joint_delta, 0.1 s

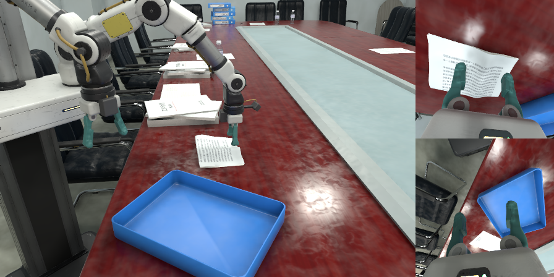R joints -27 26 8 105 -5 50 37, 399 49 230, 0 0 -100, 0 100 0, 72. L joints 32 59 -14 84 19 39 -4, 405 496 67, 0 0 -100, 77 -64 0, 63. Torso joints 680. Camera 1015 -258 535, -62 65 -44, 72 69 -2

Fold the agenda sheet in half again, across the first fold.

R500500500500500500500500 L482417502634501449493508
